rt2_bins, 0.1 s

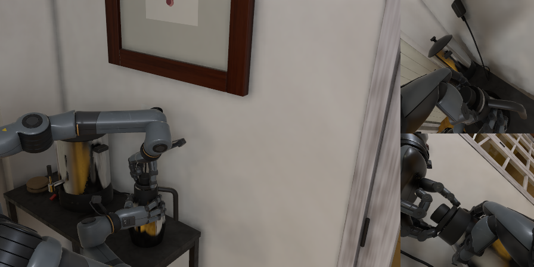R 650 -10 159, 91 41 -1, 41 -91 1, 84, tips 17 -6 124, 27 90 126, 6 97 125, -18 107 121. L 649 -8 227, 1 0 -100, -18 -98 0, 59, tips 16 -9 124, 27 -85 125, 6 -84 124, -13 -40 60. Camera -220 -898 922, 73 56 -39, 62 -79 2

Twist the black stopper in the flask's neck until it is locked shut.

0 128 128 128 128 128 128 72 128 128 128 128 128 128 128 128 128 128 128 128 128 128 128 129 128 102 136 128 128 128 128 128 128 128 128 128 128 128 128
